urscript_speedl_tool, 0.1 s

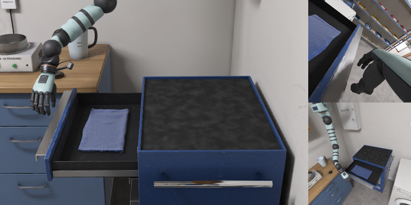R -421 793 1577, 0 100 -1, -18 -1 -98, 55, tips 15 12 125, 24 82 125, 5 82 125, -14 82 122, -35 82 109. Base. Camera 1710, 0 44 90, 100 1 0

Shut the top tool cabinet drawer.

speedl(in_tool([0.029, -0.005, 0.000, 0.00, 0.00, 0.00]), a=5)
rq_move(108)
set_thumb([0.000, 0.000, 0.000])
set_index([0.000, 0.000, 0.000])
set_middle([0.000, 0.000, 0.000])
set_ring([0.000, 0.000, 0.000])
set_little([0.000, 0.000, 0.000])
set_base([0.000, 0.000, 0.00])
